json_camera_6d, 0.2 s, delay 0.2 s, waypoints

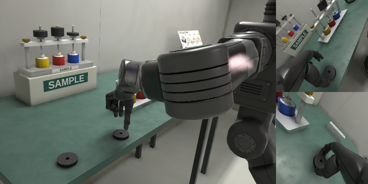R 237 -32 1318, -10 93 36, -91 -23 36, 48, tips 15 13 124, 24 76 125, 6 77 125, -11 43 56, -22 42 51. L -54 93 772, -10 93 35, 35 36 -86, 75, tips 15 -2 124, 24 -92 125, 6 -92 125, -10 -40 66, -21 -39 60. Base. Camera 1272, 9 -93 -35
{"right": {"position": [0.237, -0.032, 1.318], "rotation": [-0.413, 0.289, -0.864, -0.906, -0.230, 0.356], "gripper": 0.048, "thumb": [0.015, 0.013, 0.124], "index": [0.024, 0.076, 0.125], "middle": [0.006, 0.077, 0.125], "ring": [-0.011, 0.043, 0.056], "little": [-0.022, 0.042, 0.051]}, "left": {"position": [-0.054, 0.093, 0.772], "rotation": [0.930, -0.042, 0.364, 0.354, 0.363, -0.862], "gripper": 0.075, "thumb": [0.015, -0.002, 0.124], "index": [0.024, -0.092, 0.125], "middle": [0.006, -0.092, 0.125], "ring": [-0.010, -0.040, 0.066], "little": [-0.021, -0.039, 0.060]}, "base": [0.000, 0.000, 0.000]}

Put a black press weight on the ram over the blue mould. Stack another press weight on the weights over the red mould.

{"right": {"position": [0.236, -0.032, 1.319], "rotation": [-0.408, 0.288, -0.866, -0.907, -0.239, 0.347], "gripper": 0.033, "thumb": [0.016, 0.035, 0.120], "index": [0.023, 0.065, 0.124], "middle": [0.006, 0.068, 0.123], "ring": [-0.010, 0.043, 0.056], "little": [-0.021, 0.041, 0.052]}, "left": {"position": [-0.056, 0.130, 0.781], "rotation": [0.930, -0.042, 0.365, 0.355, 0.364, -0.861], "gripper": 0.075, "thumb": [0.015, -0.002, 0.124], "index": [0.024, -0.091, 0.125], "middle": [0.006, -0.092, 0.125], "ring": [-0.010, -0.040, 0.066], "little": [-0.021, -0.039, 0.060]}, "base": [0.000, 0.000, 0.001]}
